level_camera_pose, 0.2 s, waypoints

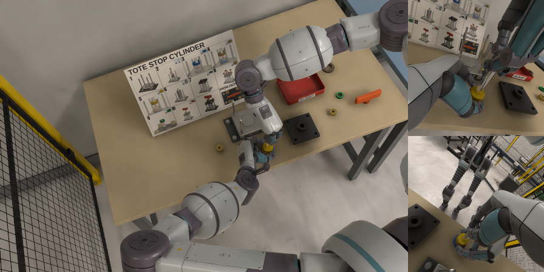R 77 1211 605, -2 100 -1, 42 0 -91, 0, tips 28 47 152, 35 69 155, 8 60 151. L 70 1315 602, 64 64 42, 55 0 -84, 22, tips 21 -28 153, 23 -85 155, 9 -56 79. Base. Camera 1350, -11 89 45, 99 12 0
R519803401498600499542500409000t500500500i500500500m500500500 L518829400564564542555500416022t500500500i500500500m500500500 B500500500

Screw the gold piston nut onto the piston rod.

R519803401500600500578500437000t496517493i496486495m500497498 L518829401564564542555500416006t504476494i503522494m500500501
